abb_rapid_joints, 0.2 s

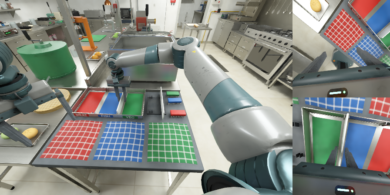R joints 100 22 -110 79 102 -76 82, 699 -125 42, 0 0 -100, 47 88 0, 30. L joints 95 40 -74 123 -76 104 -73, 482 171 194, 0 0 -100, 38 -92 0, 128. Torso joints 689. Base. Camera 133 -35 542, 68 -32 -66, -42 -91 0
T_ROB_R: MoveAbsJ [99.6,22.1,-110.1,79.1,102.1,-75.6,82.2], vmax, fine, tool0;
T_ROB_R: g_MoveTo 30.3;
T_ROB_L: MoveAbsJ [95.5,40.1,-74.0,122.8,-75.9,104.0,-72.6], vmax, fine, tool0;
T_ROB_L: g_MoveTo 128.0;
Set_torso [688.7];
Set_base [0.0,0.0,0.0];

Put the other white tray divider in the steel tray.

T_ROB_R: MoveAbsJ [100.8,22.1,-109.4,79.1,102.9,-77.1,82.1], vmax, fine, tool0;
T_ROB_L: MoveAbsJ [95.5,40.1,-74.0,122.8,-75.9,104.0,-72.5], vmax, fine, tool0;
Set_base [0.3,0.0,0.0];
